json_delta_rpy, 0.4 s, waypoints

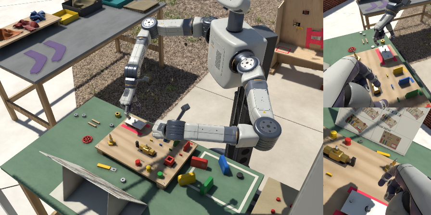R 571 -4 977, -20 21 -96, 75 66 -2, 42, tips 15 8 118, 15 87 119, 6 43 74, -10 40 66, -21 39 59. L 470 301 1100, -38 -32 -87, -65 76 0, 14, tips 15 -26 125, 15 -67 126, 7 -43 74, -10 -40 66, -21 -39 59. Base. Camera 716 1161 2013, -19 -73 -65, -96 27 -3

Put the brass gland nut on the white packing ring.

{"right": {"position": {"x": 0.5, "y": 0.9, "z": -1.2}, "thumb": {"thumb_x": 0.1, "thumb_y": 0.2, "thumb_z": -0.1}, "middle": {"middle_x": 0.0, "middle_y": 0.0, "middle_z": -0.7}, "ring": {"ring_x": -0.2, "ring_y": 0.3, "ring_z": 0.1}, "little": {"little_x": -0.4, "little_y": -0.1, "little_z": -0.5}}, "left": {"position": {"x": 0.1, "y": 0.1, "z": -0.1}, "rotation": {"roll": -0.1, "pitch": 0.5, "yaw": -0.4}, "grip": 0.15, "thumb": {"thumb_x": 0.4, "thumb_y": 0.7, "thumb_z": -0.3}, "index": {"index_x": -0.1, "index_y": 0.1, "index_z": 0.0}, "middle": {"middle_x": -0.8, "middle_y": -0.1, "middle_z": -0.4}, "ring": {"ring_x": -0.1, "ring_y": 0.0, "ring_z": 0.0}, "little": {"little_x": -0.4, "little_y": 0.0, "little_z": 0.1}}, "base": {"forward": 6.2, "left": -8.6, "turn_left": 4.4}}
